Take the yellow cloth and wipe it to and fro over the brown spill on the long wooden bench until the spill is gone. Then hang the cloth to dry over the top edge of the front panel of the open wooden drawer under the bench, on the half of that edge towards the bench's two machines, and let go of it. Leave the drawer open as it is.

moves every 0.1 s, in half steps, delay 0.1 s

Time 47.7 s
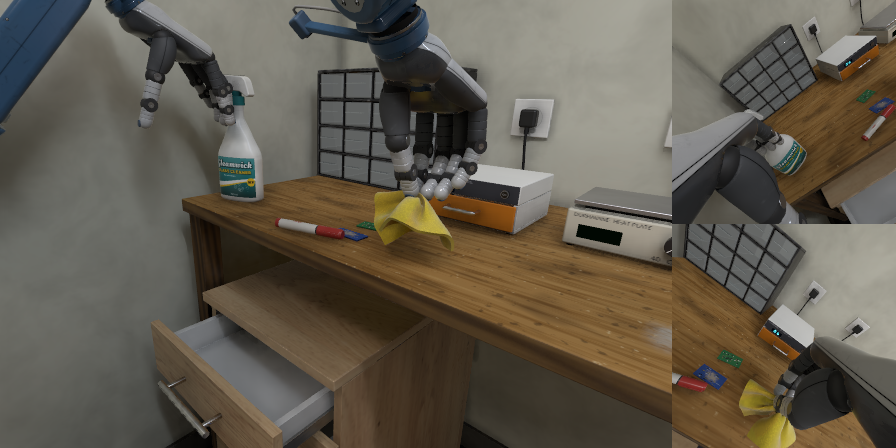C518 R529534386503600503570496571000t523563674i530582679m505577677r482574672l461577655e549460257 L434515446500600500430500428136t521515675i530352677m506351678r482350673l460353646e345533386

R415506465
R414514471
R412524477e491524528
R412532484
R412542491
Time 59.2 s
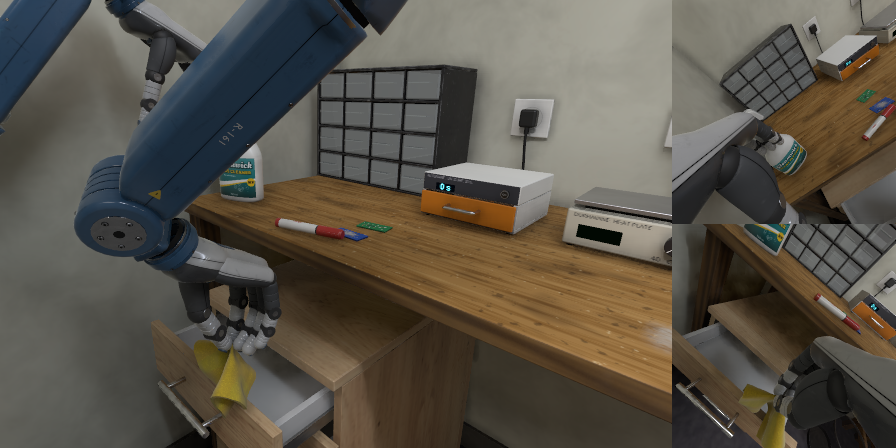C518 R463593380502600502558497582000t523563674i530582679m505577677r482574672l461577655e522457323 L434516446500600500430500428136t521515675i530352677m506351678r482350673l460353646e345533386

hold
hold
R499496497
R496488492e507504490
R492478487500502500500e512508482
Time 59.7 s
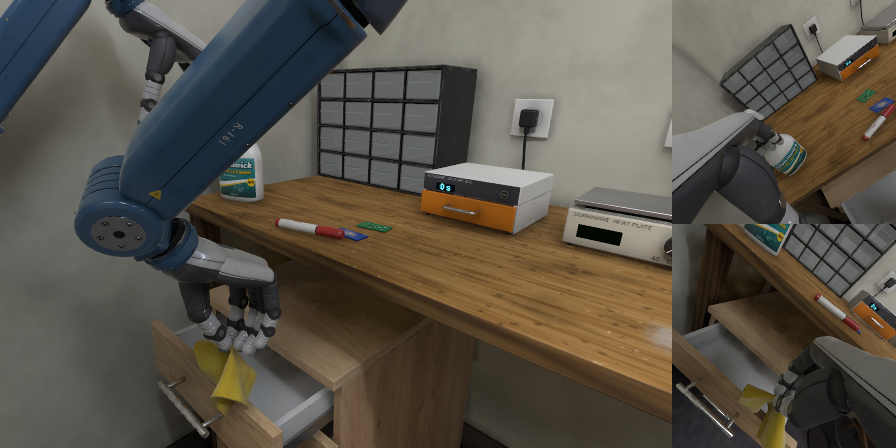C518 R463593380502600502558497582000t523563674i530582679m505577677r482574672l461577655e522457323 L434516446500600500430500428136t521515675i530352677m506351678r482350673l460353646e345533386

R485472483e517514475
R482470481500504500500e514516476
R478476475
R478486475500502500500
R480504479500502500500e489506509
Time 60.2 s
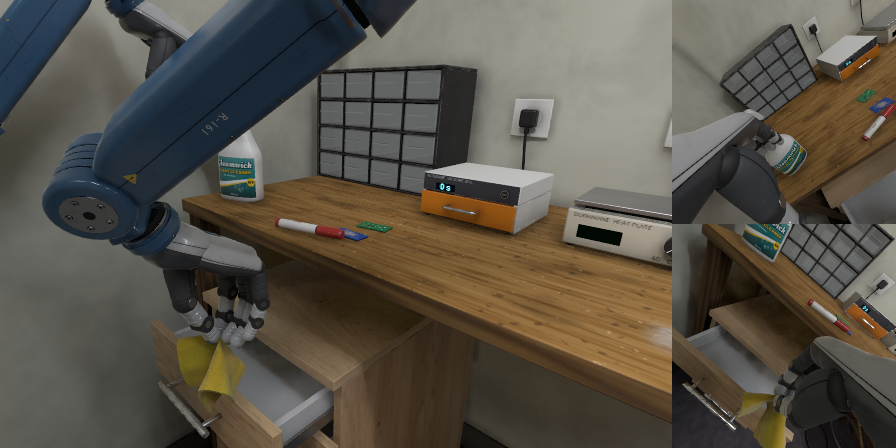C518 R460587376502600502560497580000t523563674i530582679m505577677r482574672l461577655e525460318 L434515446500600500430500428136t521515675i530352677m506351678r482350673l460353646e345533387

R484518484e482506519
R493530493500504500500e480506523
R498536496e478510522
R503534502e479506520
R510530507e483502518
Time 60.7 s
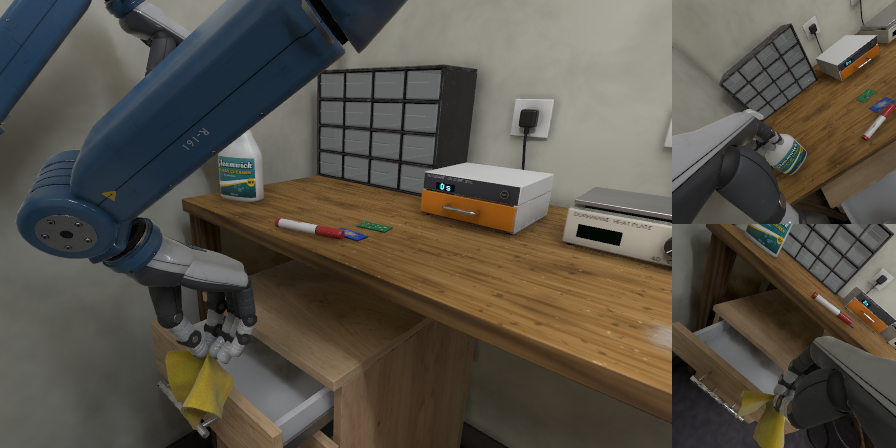C518 R457592373502600502561497579000t523563674i530582679m505577677r482574672l461577655e521462322 L434516446500600500430500428136t521515675i530352677m506351678r482350673l460353646e345533386

R517520514
R523510520500498500500
R527502525
R527498525500496500500
R528498523
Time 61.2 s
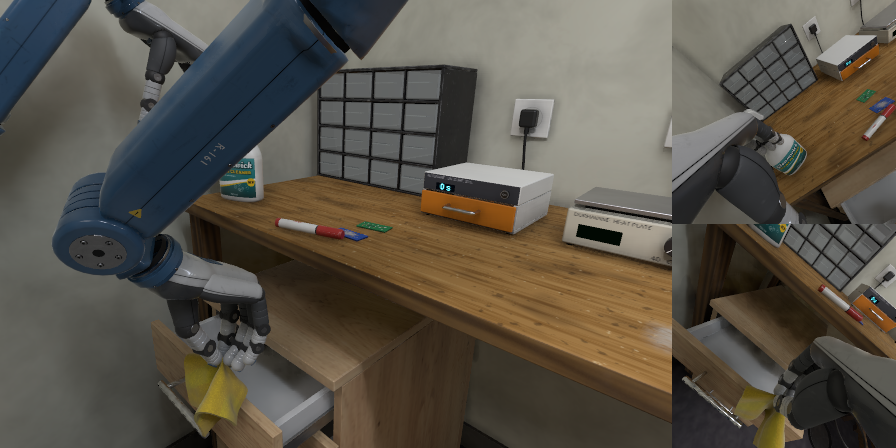C518 R461597378502600502561498580000t523563674i530582679m505577677r482574672l461577655e520462324 L434516446500600500430500428136t521515675i530352677m506351678r482350673l460353646e345533386

R527500521e510496492
R527502521502498501500
R523504520
R518506517501498498500
R512510511
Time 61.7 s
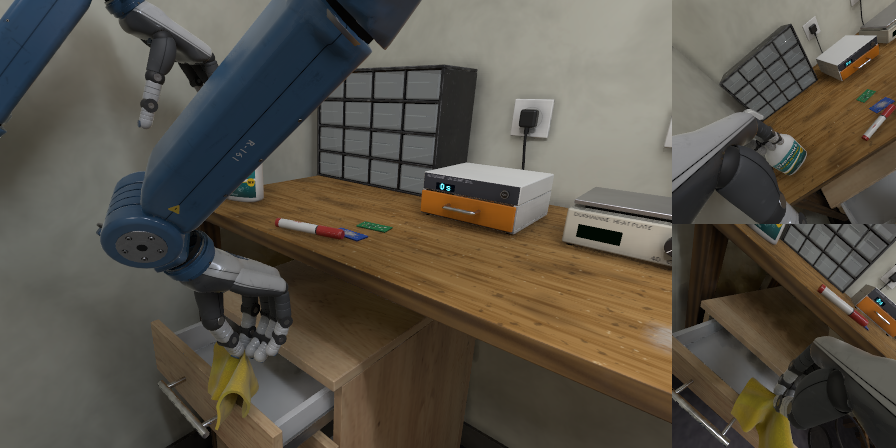C518 R468598384501600502559498581000t523563674i530582679m505577677r482574672l461577655e522460323 L434516446500600500430500428136t521515675i530352677m506351678r482350673l460353646e346533387

R507514507e492504504
R505514503e490502508
hold
R502502497
hold
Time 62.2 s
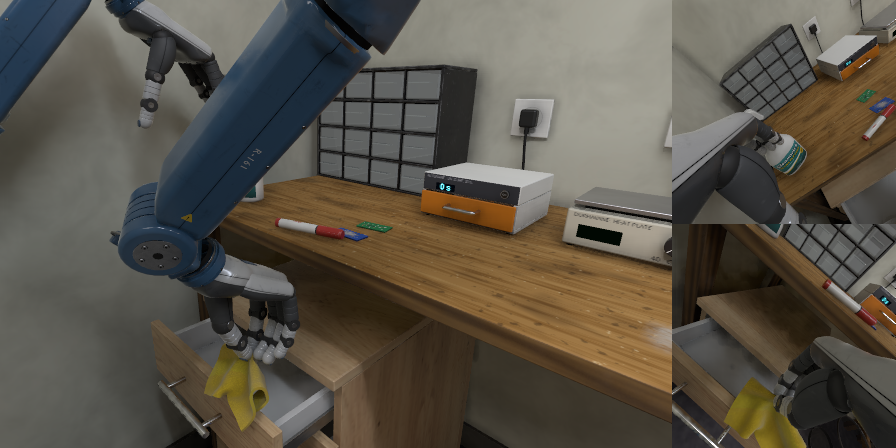C518 R470602386502600502558498581000t523563674i530582679m505577677r482574672l461577655e520460325 L434516446500600500430500428136t521515675i530352677m506351678r482350673l460353646e345533386

hold
R499498497
hold
hold
hold
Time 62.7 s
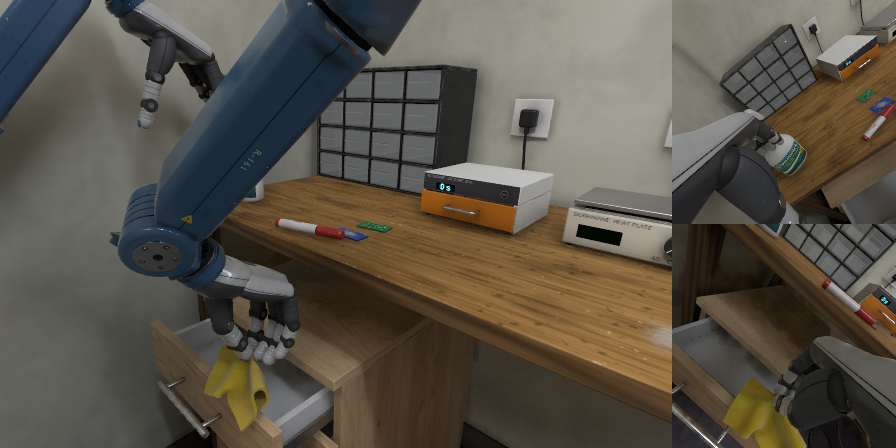C518 R470602386502600502559497581000t523563674i530582679m505577677r482574672l461577655e520460325 L434516446500600500430500428136t521515675i530352677m506351678r482350673l460353646e345533386

hold
hold
hold
hold
hold
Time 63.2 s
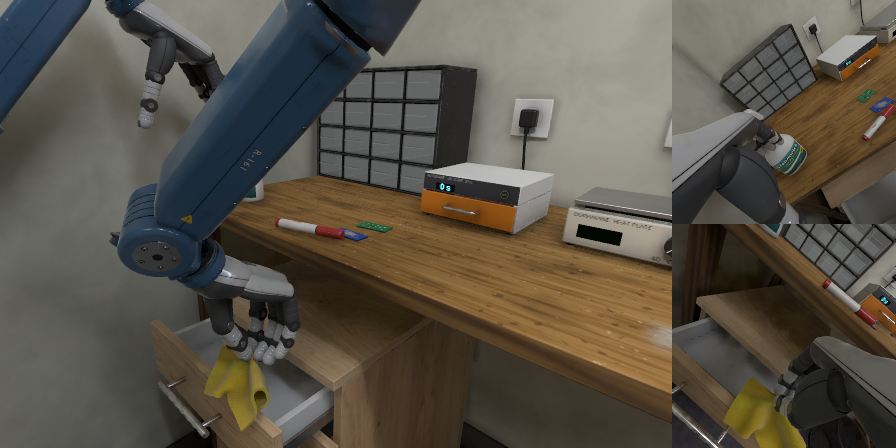C518 R470602386502600502559497581000t523563674i530582679m505577677r482574672l461577655e520460325 L434516446500600500430500428136t521515675i530352677m506351678r482350673l460353646e345533386

hold
hold
hold
hold
hold
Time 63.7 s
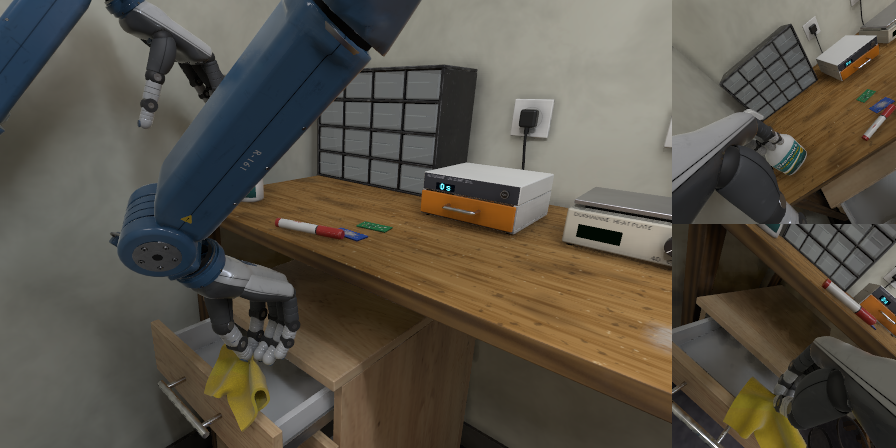C518 R470602386502600502559497581000t523563674i530582679m505577677r482574672l461577655e520460325 L434516446500600500430500428136t521515675i530352677m506351678r482350673l460353646e345533386

hold
hold
hold
hold
hold
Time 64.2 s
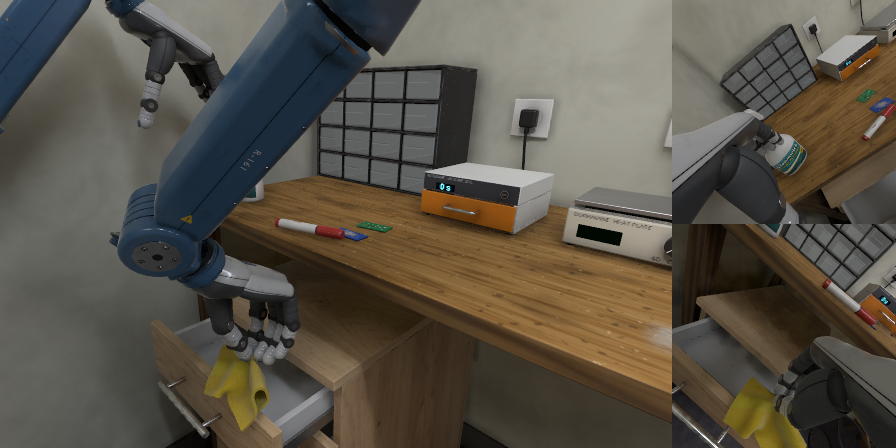C518 R470602386502600502559497581000t523563674i530582679m505577677r482574672l461577655e520460325 L434516446500600500430500428136t521515675i530352677m506351678r482350673l460353646e345533386

hold
hold
hold
hold
hold
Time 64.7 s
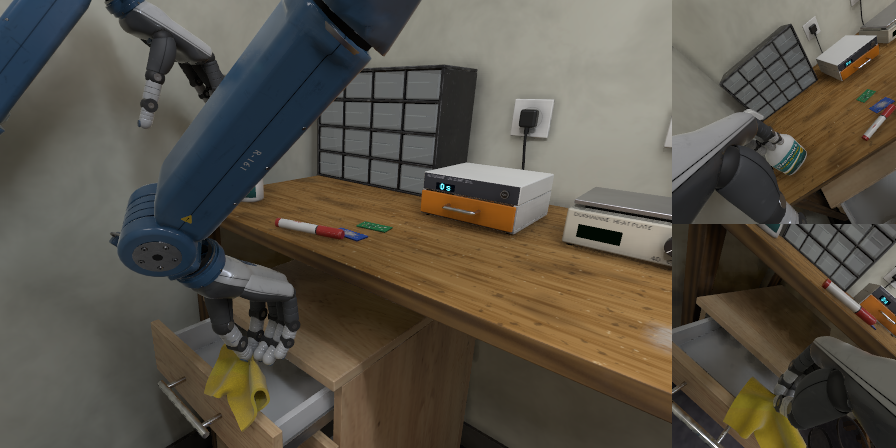C518 R470602386502600502559497581000t523563674i530582679m505577677r482574672l461577655e520460325 L434516446500600500430500428136t521515675i530352677m506351678r482350673l460353646e345533386

hold
hold
hold
hold
hold
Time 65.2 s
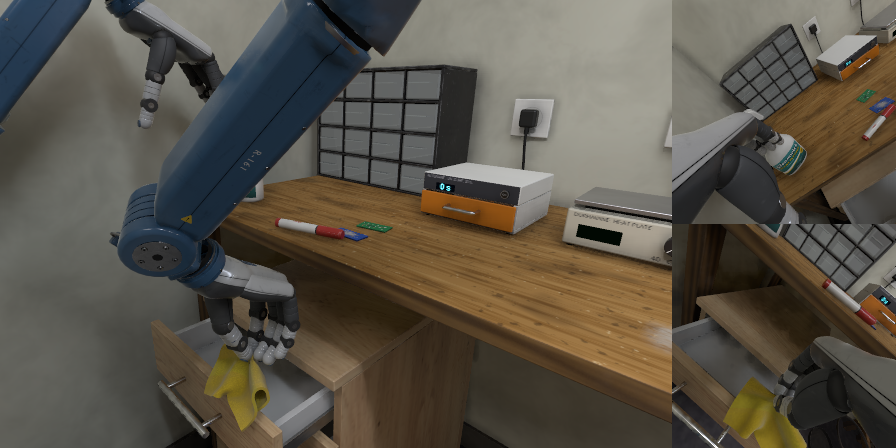C518 R470602386502600502559497581000t523563674i530582679m505577677r482574672l461577655e520460325 L434516446500600500430500428136t521515675i530352677m506351678r482350673l460353646e345533386

hold
hold
hold
hold
hold
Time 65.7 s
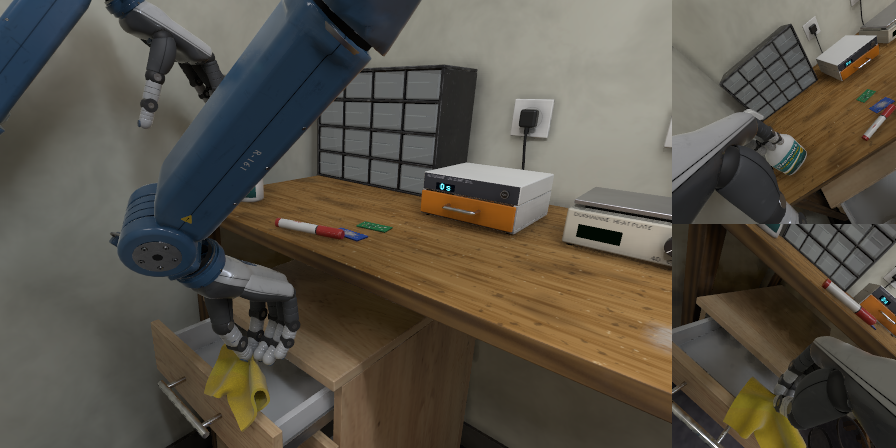C518 R470602386502600502559497581000t523563674i530582679m505577677r482574672l461577655e520460325 L434516446500600500430500428136t521515675i530352677m506351678r482350673l460353646e345533386

hold
hold
hold
hold
hold
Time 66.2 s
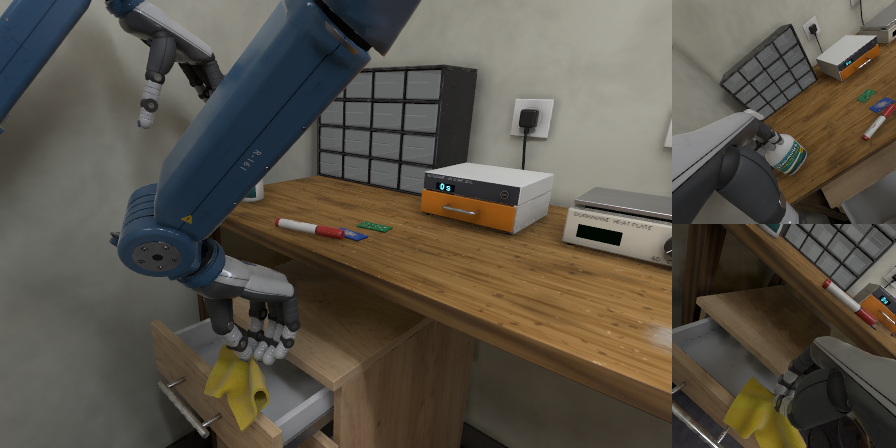C518 R470602386502600502559497581000t523563674i530582679m505577677r482574672l461577655e520460325 L434516446500600500430500428136t521515675i530352677m506351678r482350673l460353646e345533386

hold
hold
hold
hold
hold
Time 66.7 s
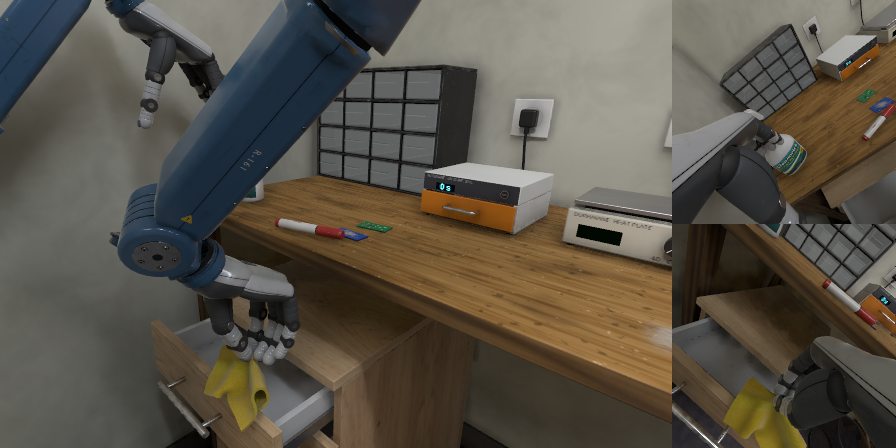C518 R470602386502600502559497581000t523563674i530582679m505577677r482574672l461577655e520460325 L434516446500600500430500428136t521515675i530352677m506351678r482350673l460353646e345533386

hold
hold
hold
hold
hold
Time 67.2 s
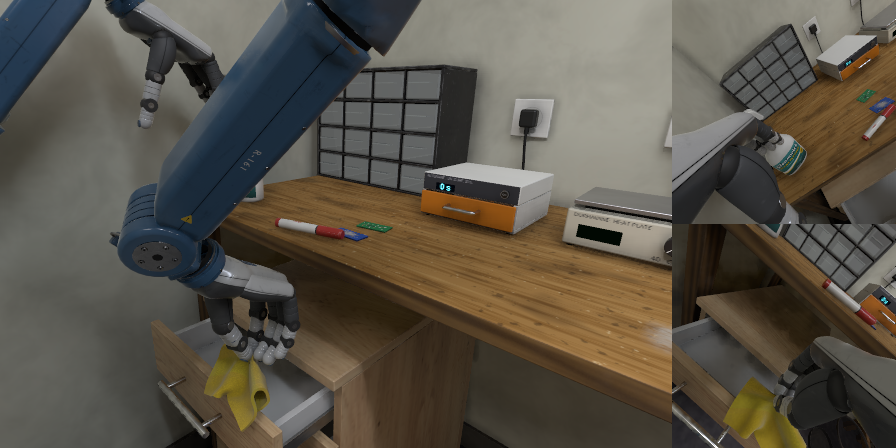C518 R470602386502600502559497581000t523563674i530582679m505577677r482574672l461577655e520460325 L434516446500600500430500428136t521515675i530352677m506351678r482350673l460353646e345533386

hold
hold
hold
hold
hold
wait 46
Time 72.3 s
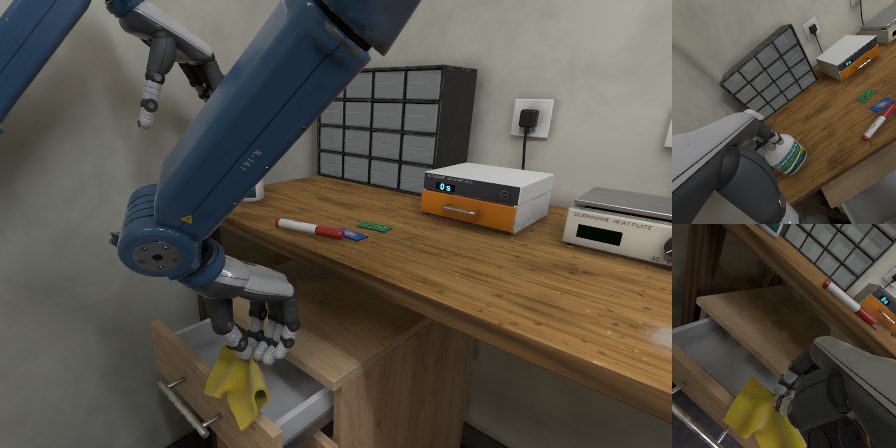C518 R470602386502600502559497581000t523563674i530582679m505577677r482574672l461577655e520460325 L434516446500600500430500428136t521515675i530352677m506351678r482350673l460353646e345533386

hold
hold
R501496506
R500492514e504508493
R501492520e506512487
R502494518e507516486
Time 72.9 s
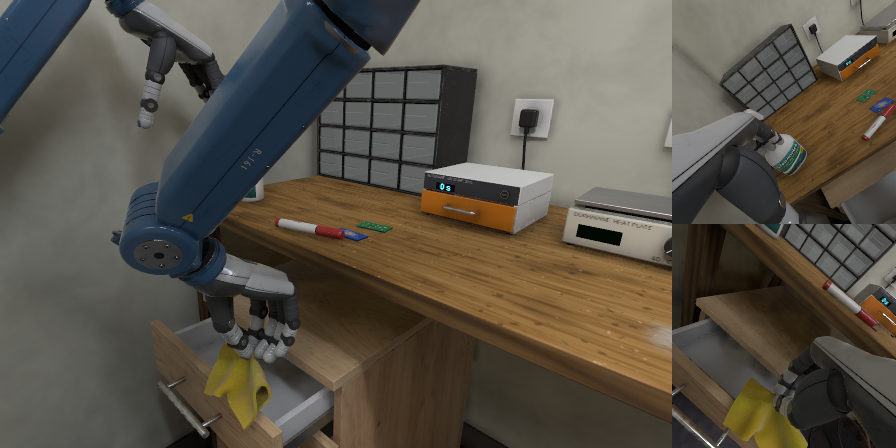C518 R470601388502600502558497581000t523563674i530582679m505577677r482574672l461577655e520461324 L434516446500600500430500428136t521515675i530352677m506351678r482350673l460353646e345533386

R502498518502500501500e504516486
R499502512e504522486
hold
R500500500
hold
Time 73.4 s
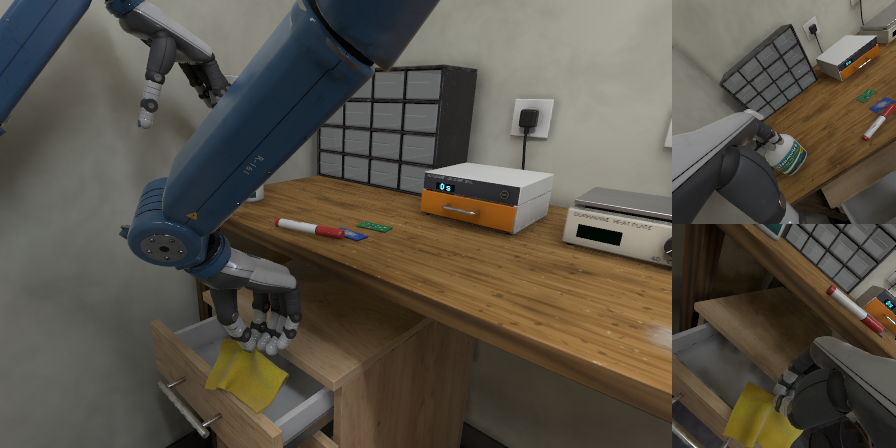C518 R470601391502600502559498581000t523563674i530582679m505577677r482574672l461577655e521465321 L434516446500600500430500428136t521515675i530352677m506351678r482350673l460353646e345533387

hold
hold
hold
hold
hold
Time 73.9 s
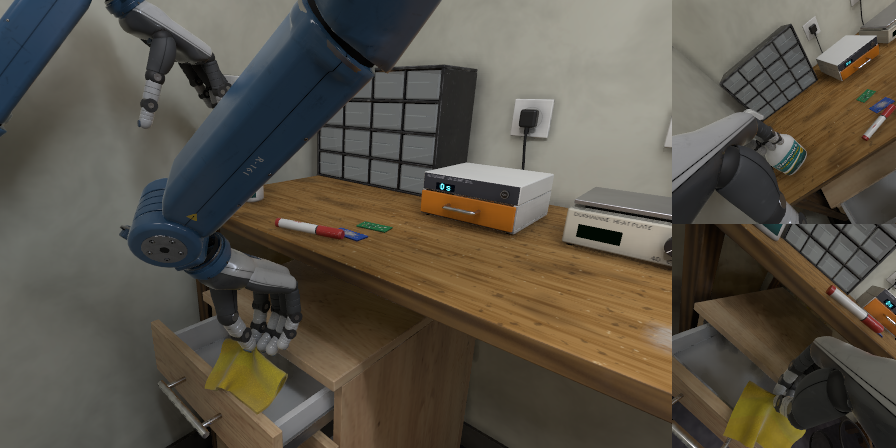C518 R470601392502600502559497581000t523563674i530582679m505577677r482574672l461577655e521465321 L434516446500600500430500428136t521515675i530352677m506351678r482350673l460353646e346533387

hold
hold
hold
hold
hold
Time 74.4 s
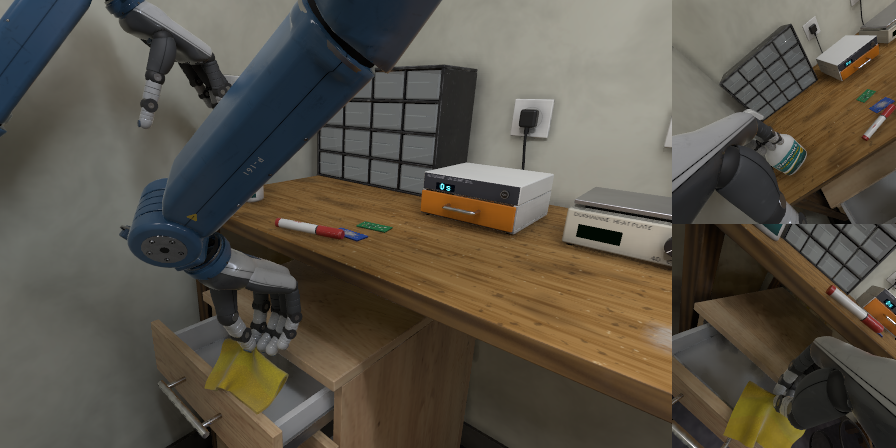C518 R470601392502600502559497581000t523563674i530582679m505577677r482574672l461577655e521465321 L434516446500600500430500428136t521515675i530352677m506351678r482350673l460353646e345533387

hold
hold
hold
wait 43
R501506498
R504516498500502500500
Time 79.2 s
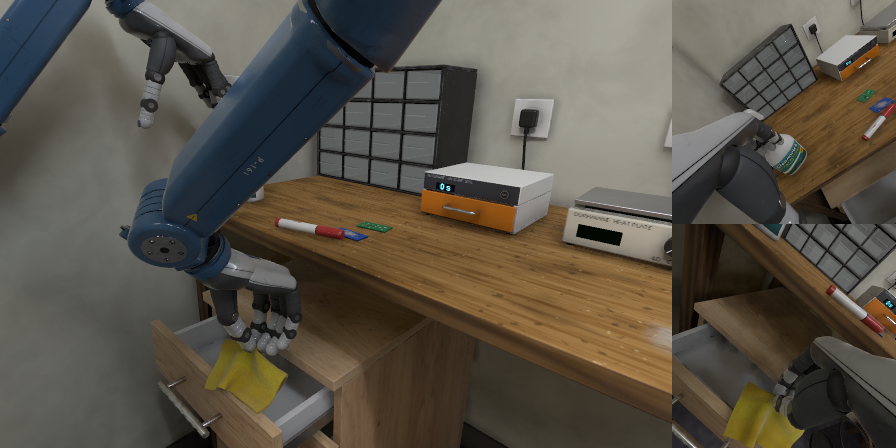C518 R470601392502600502559497581000t523563674i529582679m505577677r482574672l461577655e521465321 L434516446500600500430500428136t521515675i530352677m506351678r482350673l460353646e346533387

R503524495500504500500
R503524492500506500500
R501524488500506500500e487520501
R500524486501508498500
R495522482503508499500
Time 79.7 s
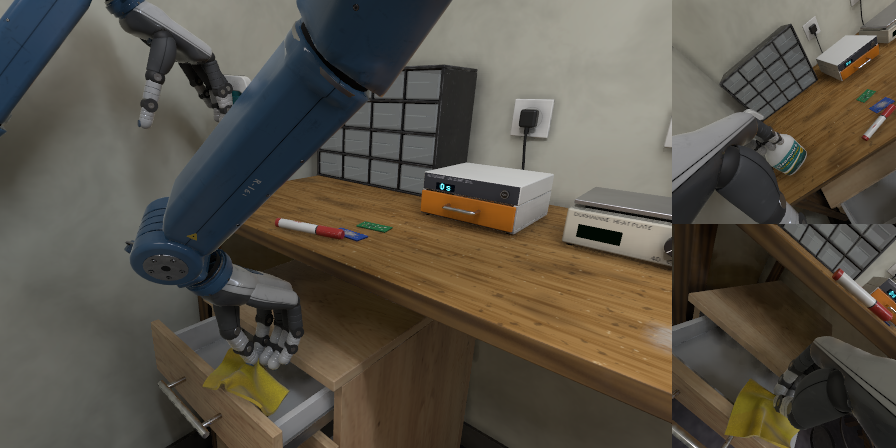C518 R471608390501600502562498579000t523563674i530582679m505577677r482574672l461577655e519469321 L434515446500600500430500428136t521515675i530352677m506351678r482350673l460353646e345533387

R493518481500508500500
R491512482500508500500
R488506482500508500500
R486504481501508498500
R488502482500506500500
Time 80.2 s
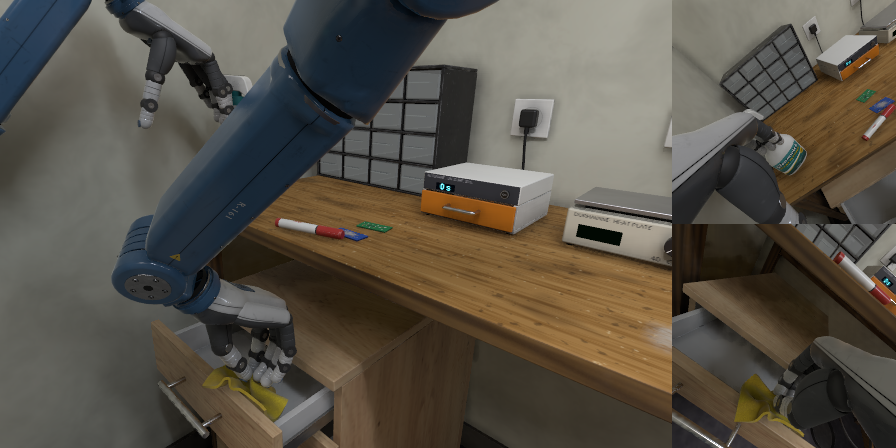C518 R469612386502600502567497574000t523563674i530582679m505577677r482574672l461577655e517474320 L434516446500600500430500428136t521515675i530352677m506351678r482350673l460353646e345533386

R488502485500504500500e492506504
R492498490
R494498494500502500500
hold
hold
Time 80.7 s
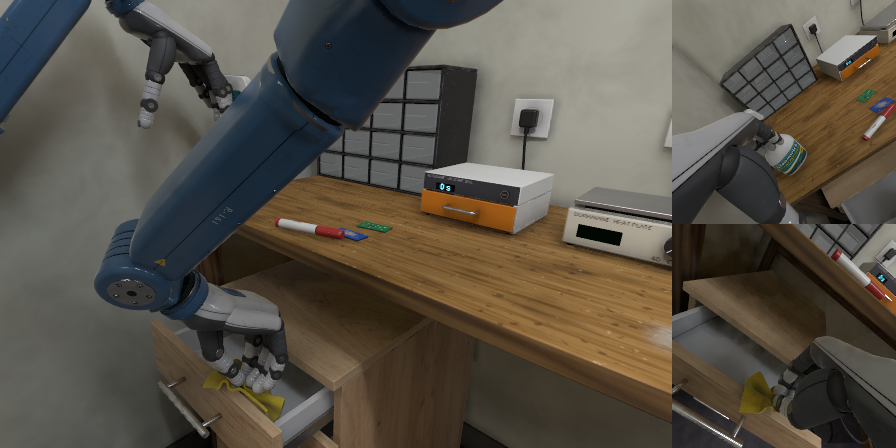C518 R467612384502600502570497572000t523563674i530582679m505577677r482574672l461577655e516476320 L434516446500600500430500428136t521515675i530352677m506351678r482350673l460353646e345533386

hold
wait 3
R501488498500498500500e506498494
R502476501e515494488
R506462502500496500500
R505454503500492500500
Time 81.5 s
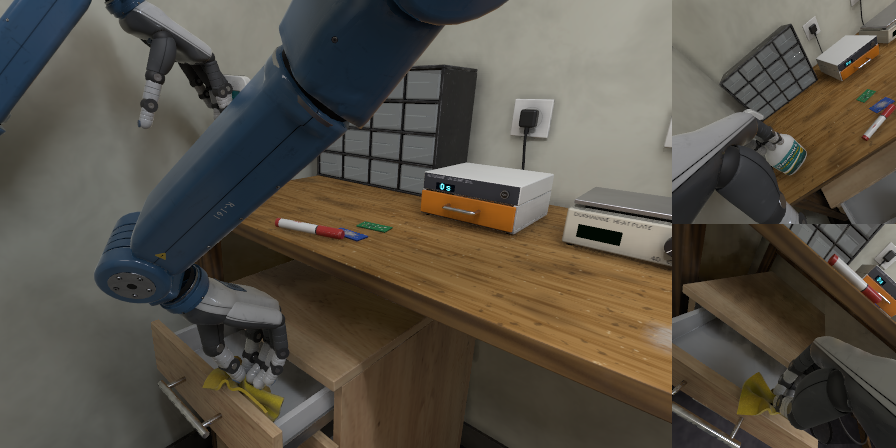C518 R467609384502600502569497572000t523563674i530582679m505577677r482574672l461577655e518475319 L434516446500600500430500428136t521515675i530352677m506351678r482350673l460353646e345533386

R506444502500492500500e529466486
R504438501500492500500e531474475
R501436498500492500500e535476470
R499436497500490500500e532478471
R498444496499492502500
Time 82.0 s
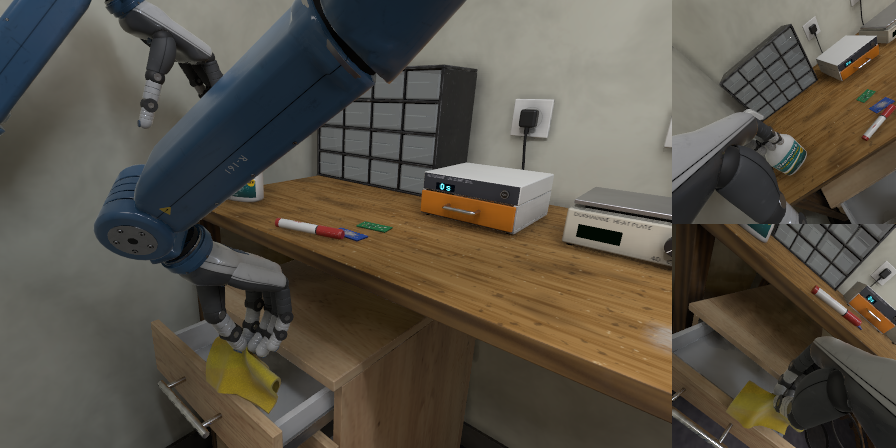C518 R468595385502600502564497577000t523563674i530582679m505577677r482574672l461577655e525468315 L434516446500600500430500428136t521515675i530352677m506351678r482350673l460353646e345533386

R496454495501494503500
R496464495502496501500
R497474493500496500500
R497486493
hold
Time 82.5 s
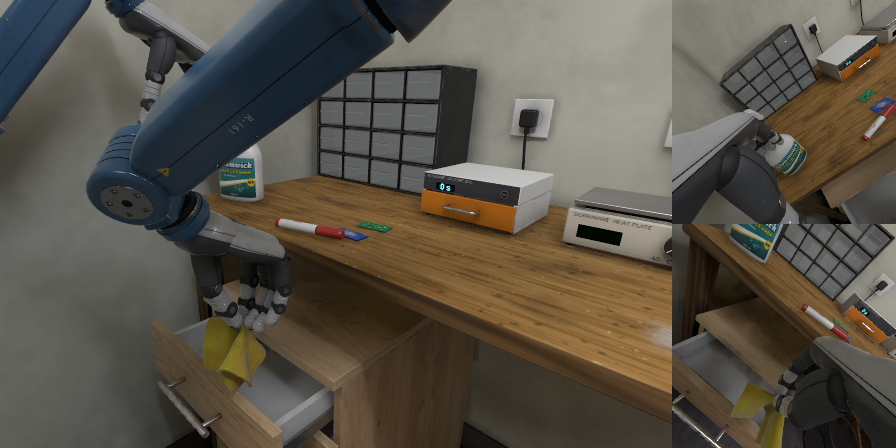C518 R467585384502600502560497580000t523563674i529582679m505577677r482574672l461577655e529462312 L434516446500600500430500428136t521515675i530352677m506351678r482350673l460353646e345533386

hold
hold
hold
hold
hold
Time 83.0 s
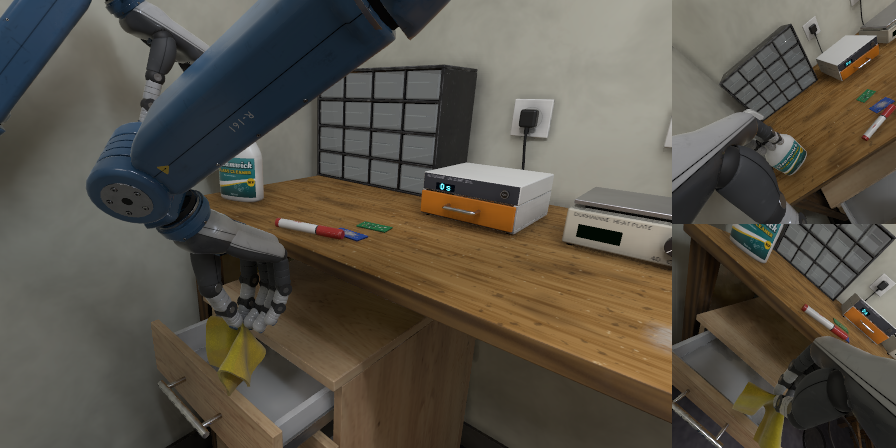C518 R467585383502600502560497580000t523563674i529582679m505577677r482574672l461577655e529462312 L434516446500600500430500428136t521515675i530352677m506351678r482350673l460353646e345533386

hold
hold
hold
hold
hold
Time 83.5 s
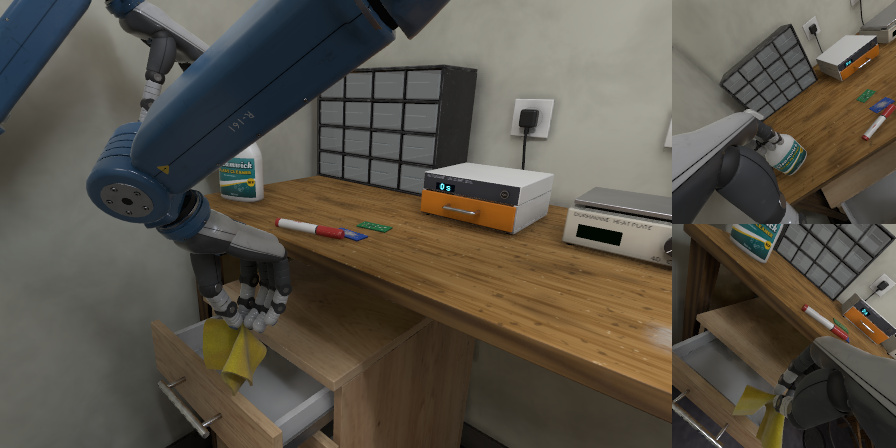C518 R467585383502600502560497580000t523563674i529582679m505577677r482574672l461577655e529462312 L434516446500600500430500428136t521515675i530352677m506351678r482350673l460353646e345533386

hold
hold
hold
hold
hold
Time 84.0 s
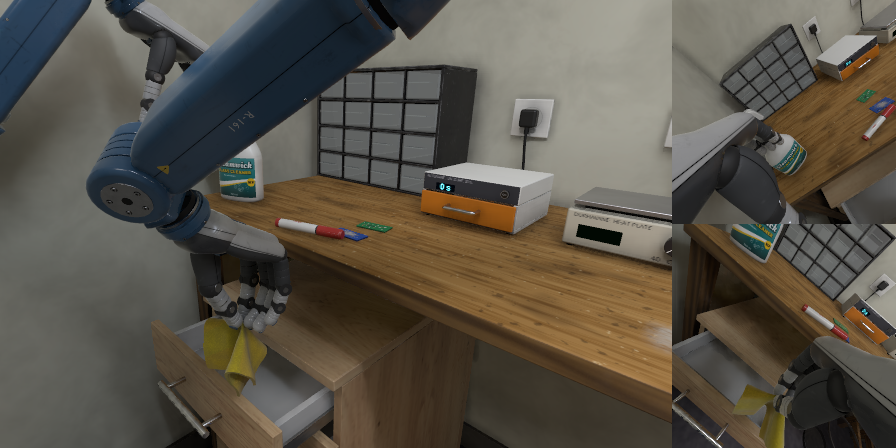C518 R467585383502600502560497580000t523563674i529582679m505577677r482574672l461577655e529462312 L434516446500600500430500428136t521515675i530352677m506351678r482350673l460353646e345533386

hold
hold
hold
hold
hold
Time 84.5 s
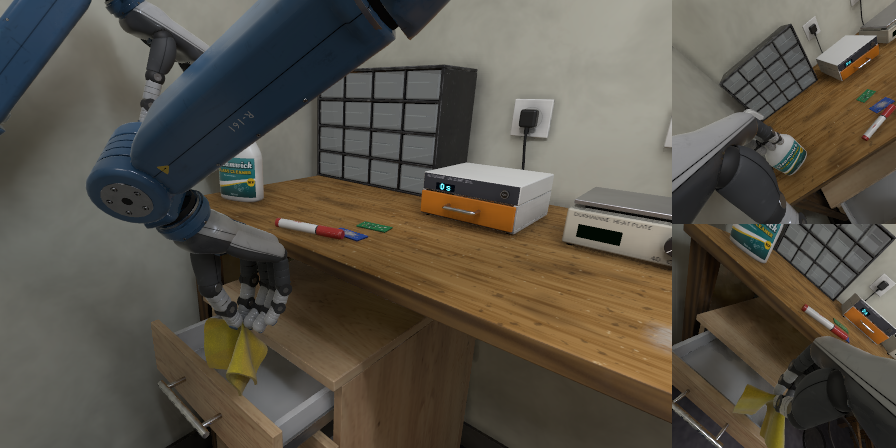C518 R467585383502600502560497580000t523563674i529582679m505577677r482574672l461577655e529462312 L434516446500600500430500428136t521515675i530352677m506351678r482350673l460353646e345533386

hold
hold
hold
hold
hold
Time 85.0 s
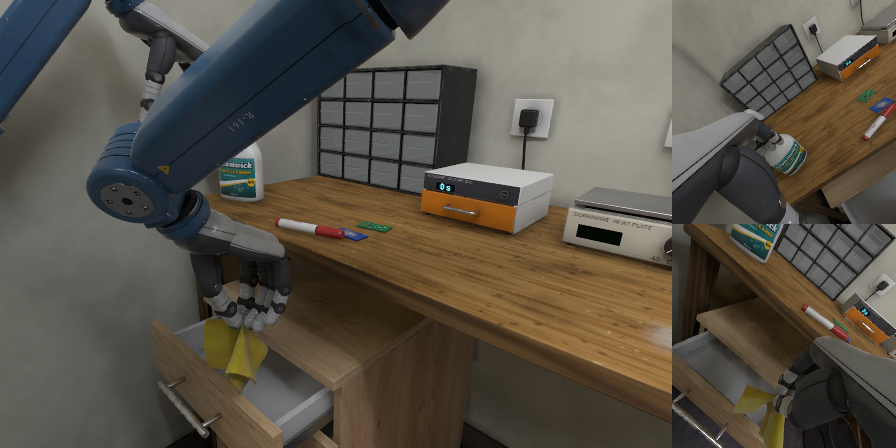C518 R467585383502600502560497580000t523563674i529582679m505577677r482574672l461577655e529462312 L434516446500600500430500428136t521515675i530352677m506351678r482350673l460353646e345533386

hold
hold
hold
hold
hold
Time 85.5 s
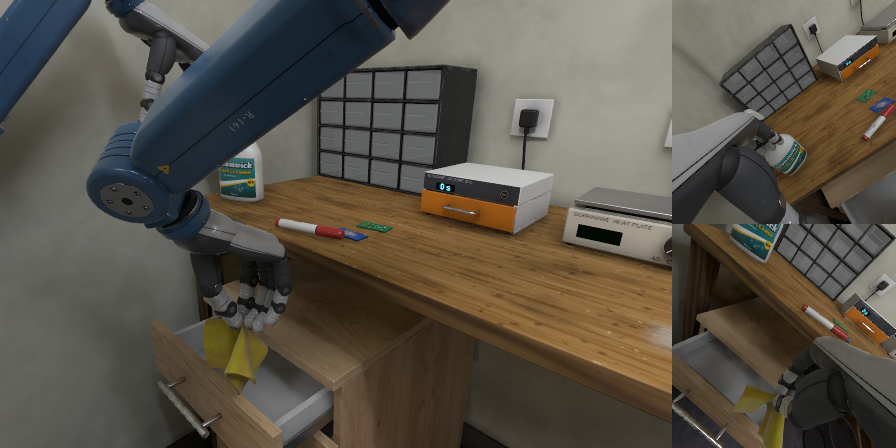C518 R467585383502600502560497580000t523563674i529582679m505577677r482574672l461577655e529462312 L434516446500600500430500428136t521515675i530352677m506351678r482350673l460353646e345533386

hold
hold
hold
hold
hold
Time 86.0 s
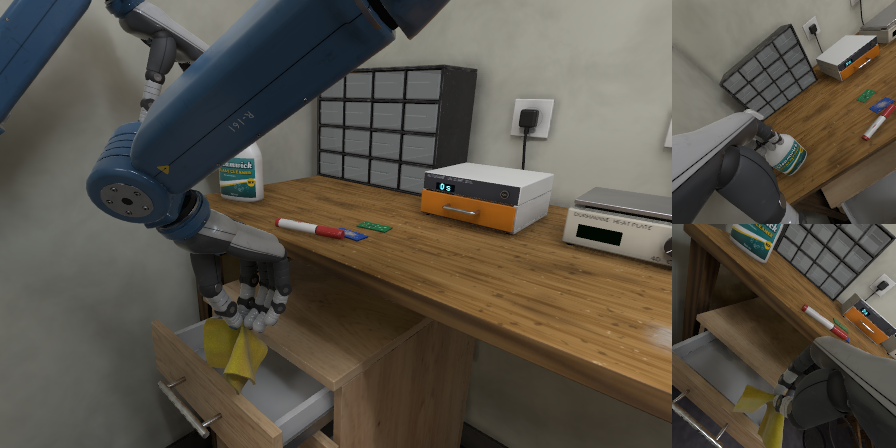C518 R467585383502600502560497580000t523563674i529582679m505577677r482574672l461577655e529462312 L434516446500600500430500428136t521515675i530352677m506351678r482350673l460353646e345533386

hold
hold
hold
hold
hold
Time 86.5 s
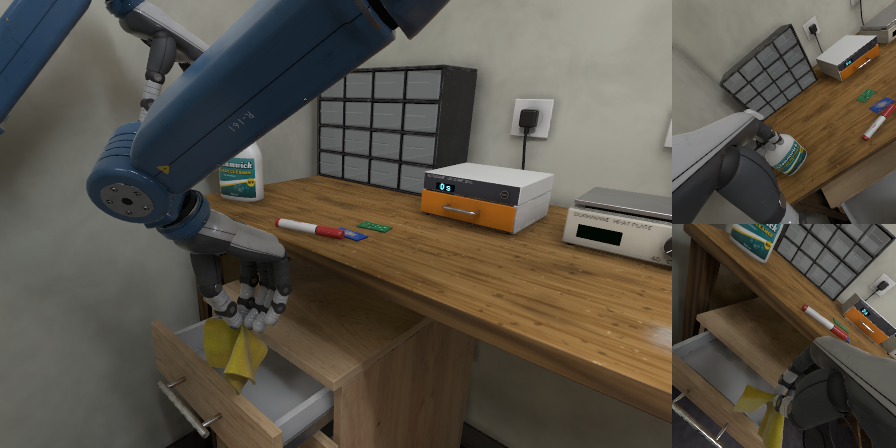C518 R467585383502600502560497580000t523563674i529582679m505577677r482574672l461577655e529462312 L434516446500600500430500428136t521515675i530352677m506351678r482350673l460353646e345533386

hold
hold
R498498499500504500500
R496498499500510500500
R492496502500516500500
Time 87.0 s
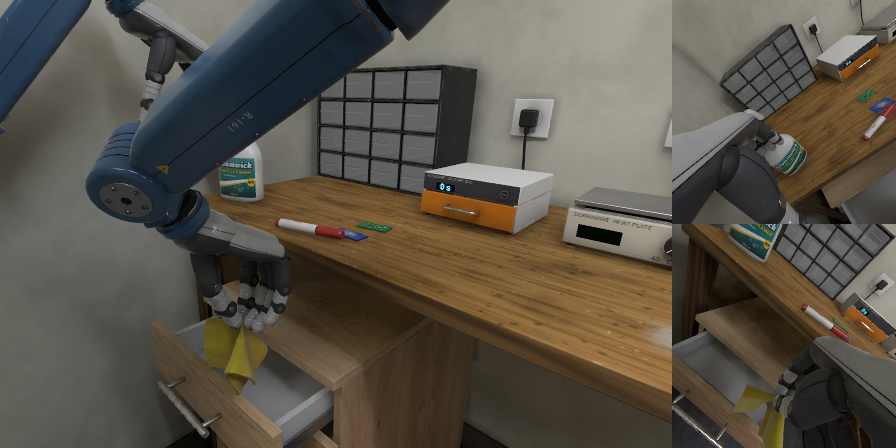C518 R467585384502600502561498579000t523563674i529582679m505577677r482574672l461577655e529462312 L434516446500600500430500428136t521515675i530352677m506351678r482350673l460353646e345533386

R489496502500522500500
R486498503500528500500
R486498503501532498500
R487498505501534498500
R485498504500534500500
